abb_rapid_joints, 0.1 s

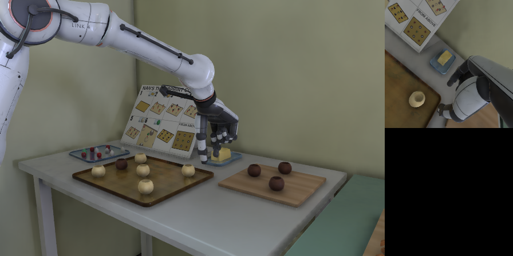R joints 12 17 92 6 42 -37, 719 -81 76, -1 1 -100, 100 6 -1, 35, tips 22 28 177, 22 105 178, 9 62 105, -14 57 94, -30 56 84. Torso joints 320. Base. Camera -85 -568 343, 81 56 -19, 57 -82 -1
MoveAbsJ [12.0,16.9,92.5,5.5,42.1,-36.7], vmax, fine, tool0;
g_MoveTo 34.8;
Set_thumb [21.6,27.5,176.8];
Set_index [21.6,105.3,178.1];
Set_middle [8.8,62.0,105.3];
Set_ring [-14.0,56.9,93.9];
Set_little [-30.0,55.9,84.1];
Set_torso [319.9];
Set_base [0.0,0.0,0.0];

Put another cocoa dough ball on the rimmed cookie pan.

MoveAbsJ [16.5,21.9,85.6,7.6,45.1,-43.1], vmax, fine, tool0;
g_MoveTo 34.5;
Set_thumb [21.7,27.0,176.8];
Set_index [21.5,104.2,178.1];
Set_middle [8.7,62.1,105.1];
Set_ring [-14.1,57.2,93.7];
Set_little [-30.2,56.1,83.3];
Set_base [0.2,0.1,0.0];
